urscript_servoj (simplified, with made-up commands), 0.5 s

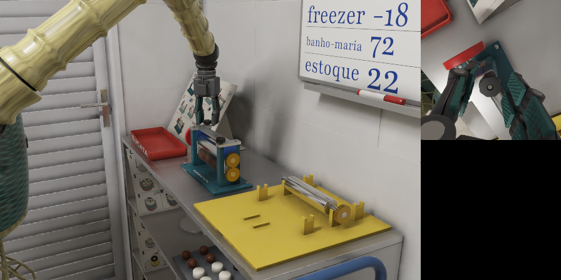R joints 129 4 39 86 142 58 8, 798 54 176, 0 -1 -100, 63 -78 0, 44. Torso joints 696. Base. Camera 88 -1170 546, 48 82 -30, 86 -51 -2
servoj([2.2506, 0.0695, 0.6741, 1.4966, 2.4763, 1.0193, 0.1372])
rq_move(156)
set_torso([0.696])
set_base([0.000, 0.000, 0.0000])

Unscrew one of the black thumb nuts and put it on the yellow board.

servoj([2.2483, 0.0691, 0.6739, 1.4957, 2.4750, 1.0174, 0.1373])
rq_move(224)
